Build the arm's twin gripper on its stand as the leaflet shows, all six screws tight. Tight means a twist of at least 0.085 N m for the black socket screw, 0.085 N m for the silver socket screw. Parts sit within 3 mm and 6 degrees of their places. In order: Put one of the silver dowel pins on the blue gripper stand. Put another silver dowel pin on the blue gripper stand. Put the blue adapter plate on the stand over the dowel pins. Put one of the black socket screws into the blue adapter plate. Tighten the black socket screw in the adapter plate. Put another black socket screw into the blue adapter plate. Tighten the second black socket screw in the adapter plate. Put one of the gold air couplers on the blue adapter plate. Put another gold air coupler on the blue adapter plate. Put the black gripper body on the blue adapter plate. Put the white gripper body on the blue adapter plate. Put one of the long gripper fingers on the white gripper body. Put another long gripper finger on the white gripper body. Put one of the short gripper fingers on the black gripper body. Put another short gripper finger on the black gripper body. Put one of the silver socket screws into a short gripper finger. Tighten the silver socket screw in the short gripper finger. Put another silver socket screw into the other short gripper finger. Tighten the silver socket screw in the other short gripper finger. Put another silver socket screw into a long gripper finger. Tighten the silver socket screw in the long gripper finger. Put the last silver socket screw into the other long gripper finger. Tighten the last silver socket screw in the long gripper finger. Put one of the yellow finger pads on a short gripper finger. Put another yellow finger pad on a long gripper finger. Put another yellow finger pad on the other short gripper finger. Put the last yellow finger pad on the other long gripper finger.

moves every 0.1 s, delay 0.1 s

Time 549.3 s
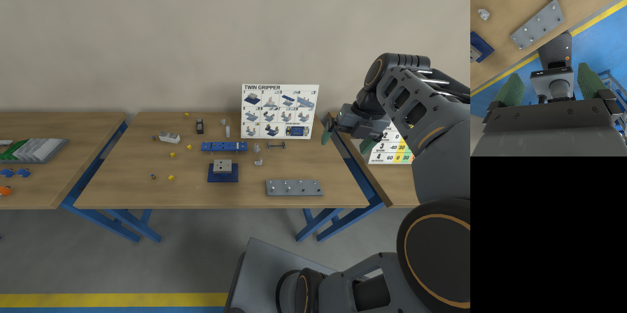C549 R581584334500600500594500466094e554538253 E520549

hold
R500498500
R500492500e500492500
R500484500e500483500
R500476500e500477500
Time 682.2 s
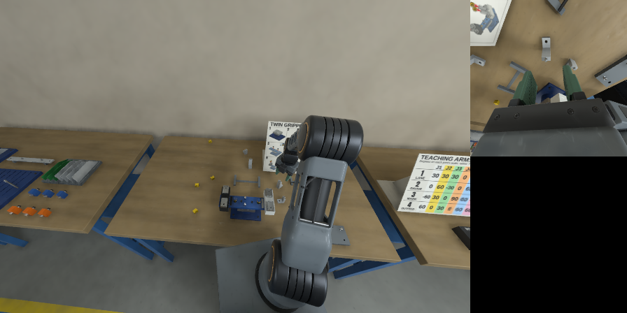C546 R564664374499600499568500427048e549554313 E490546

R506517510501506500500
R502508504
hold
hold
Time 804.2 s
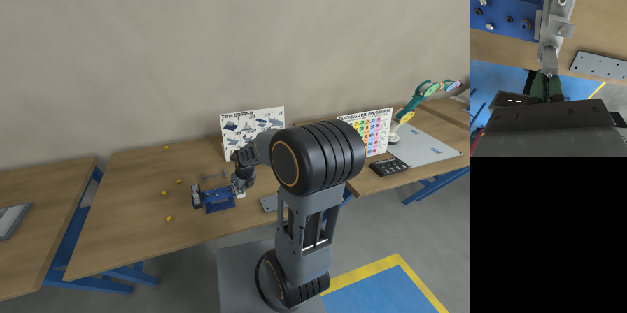C546 R510653348500600500578500562008e529542292 E490546

R500510500
R500511500
R500507500
hold
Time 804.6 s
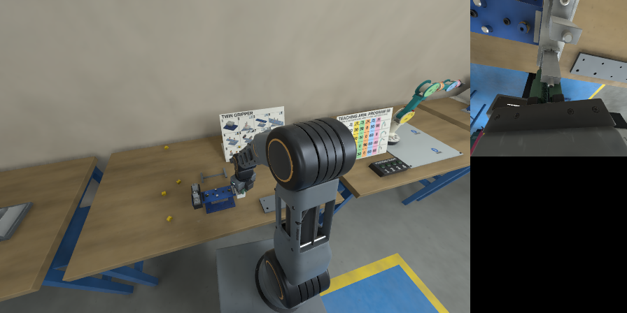C546 R510657348500600500579500562008e528543294 E490546

hold
R500501499500500500514
hold
hold
hold
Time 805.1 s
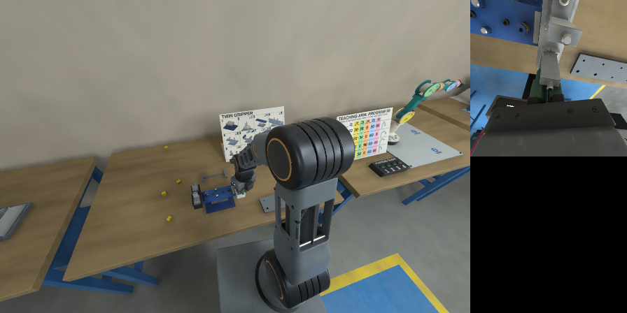C546 R510658348499600501579500562008e528544294 E490546

hold
hold
R500497501
R500491500500498500500
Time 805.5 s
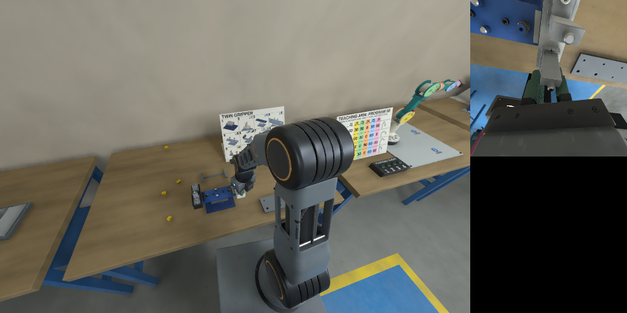C546 R510658347500600500579500562022e528544295 E490546

R500488498500491500500
R501490495500480500500
R502494492499470499500
R503497490499464499500
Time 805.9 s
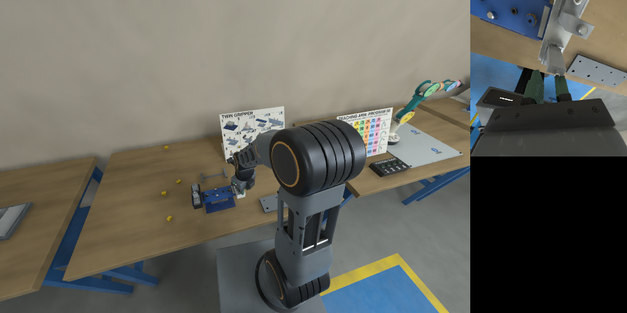C546 R510654346500600500565500576022e530542291 E490546

R502501490499463500500
R502506492500465500500
R501509495500473500500
R501511498500485500500
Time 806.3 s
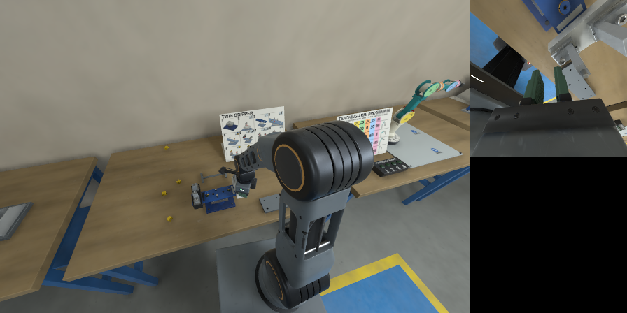C546 R511655342500600500519500598022e530542289 E490546

R500509500500494500500
R500505502
R500501503
R501500504
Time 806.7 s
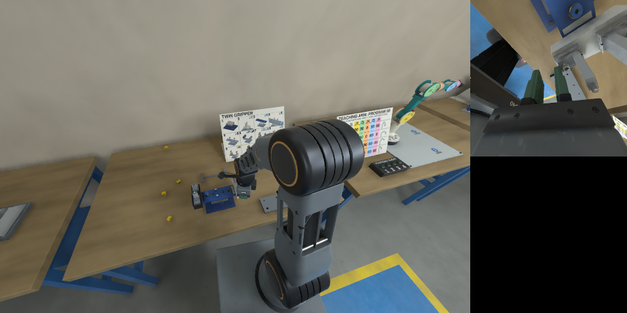C546 R511658342500600499510500599022e529542292 E490546

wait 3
R500500502
hold
hold
R493500503
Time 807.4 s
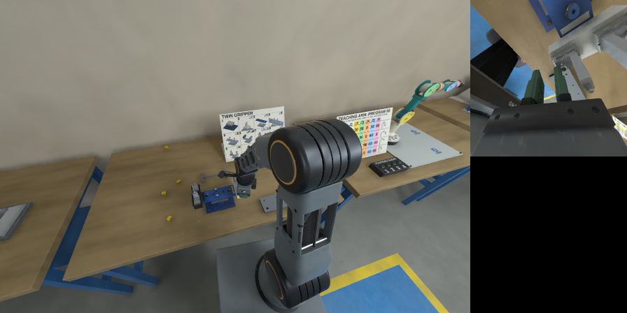C546 R511658344500600499510501599021e529543293 E490546

R485501504
R480502505
R481502505
R488501502
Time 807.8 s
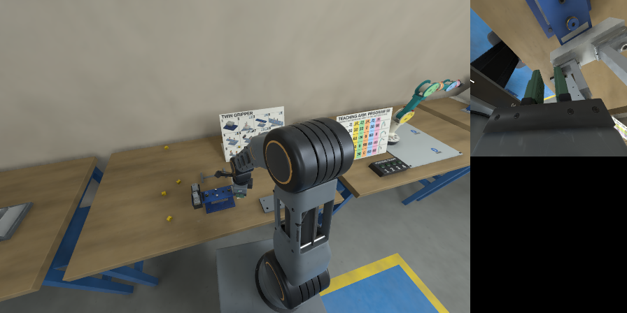C546 R507658344501600499511501599021e527543294 E490546

R497501499
R513500497
R526498496
R522498499
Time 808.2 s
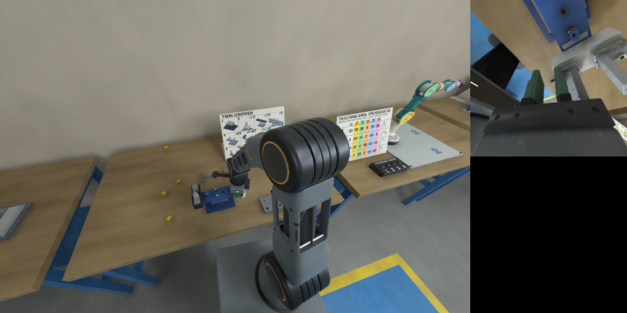C546 R506658344500600500511500599022e527543293 E490546

R507500503
R493501505
R485502505
R479502505
